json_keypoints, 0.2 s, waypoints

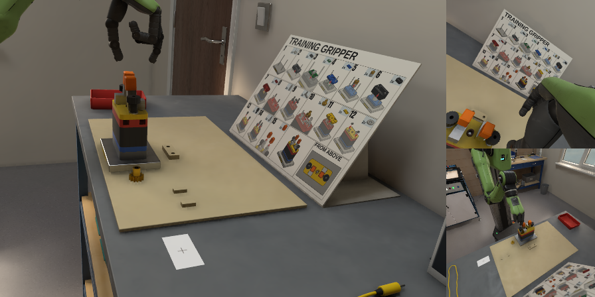R 567 -250 230, 0 0 -100, 94 -35 0, 28, tips 15 17 124, 15 76 125, 6 44 74, -10 40 66. Base. Camera 261 -916 340, 58 73 -36, 80 -59 9
{"arm": {"points": [567.2, -249.7, 350.0, 544.3, -241.4, 230.1, 589.0, -258.3, 229.9], "thumb": [15.0, 17.2, 124.1], "index": [14.9, 76.2, 125.3], "middle": [6.0, 43.7, 74.3], "ring": [-10.1, 40.4, 66.3]}, "base": [0.0, 0.0, 0.000]}

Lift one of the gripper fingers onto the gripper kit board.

{"arm": {"points": [566.8, -250.5, 350.1, 544.0, -241.6, 230.2, 588.8, -258.5, 230.0], "thumb": [15.2, 17.7, 124.3], "index": [14.5, 75.9, 125.2], "middle": [6.0, 43.8, 73.6], "ring": [-10.1, 40.8, 66.1]}, "base": [0.0, 0.0, 0.016]}
